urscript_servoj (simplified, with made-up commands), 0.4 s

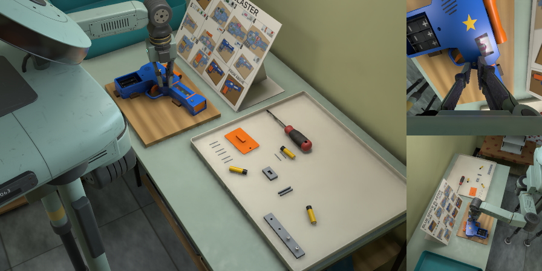R joints -96 109 83 112 70 89 -83, 578 272 76, 0 0 -100, 92 -40 0, 14. Torso joints 554. Base. Camera -41 -734 1004, 43 56 -71, 78 -62 -3
servoj([-1.6817, 1.9100, 1.4520, 1.9466, 1.2139, 1.5546, -1.4450])
rq_move(226)
set_torso([0.554])
set_base([0.000, 0.000, 0.0000])

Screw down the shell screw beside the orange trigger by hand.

servoj([-1.6632, 1.9013, 1.4524, 1.9327, 1.2208, 1.5616, -2.2914])
rq_move(255)
